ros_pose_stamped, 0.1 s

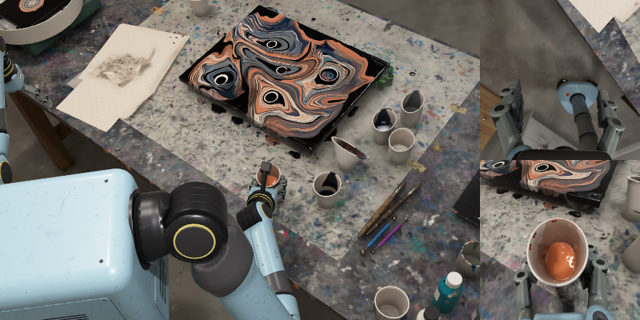R 405 -373 858, 79 -22 -57, -29 -96 -4, 49. L 615 241 1046, 0 0 -100, 0 -100 0, 104. Camera -434 -358 2124, 59 4 -81, -9 -99 -11
right_pose: {position: {x: 0.4052, y: -0.3731, z: 0.8582}, orientation: {x: 0.876, y: -0.139, z: 0.459, w: 0.051}}
right_gripper: {position: 0.0485}
left_pose: {position: {x: 0.6148, y: 0.2411, z: 1.0457}, orientation: {x: -1.000, y: 0.000, z: 0.000, w: 0.000}}
left_gripper: {position: 0.1040}

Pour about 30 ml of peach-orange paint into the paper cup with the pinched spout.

right_pose: {position: {x: 0.4044, y: -0.3722, z: 0.8381}, orientation: {x: 0.879, y: -0.117, z: 0.461, w: 0.039}}
right_gripper: {position: 0.0449}
left_pose: {position: {x: 0.6149, y: 0.2413, z: 1.0454}, orientation: {x: -1.000, y: 0.000, z: 0.000, w: 0.000}}
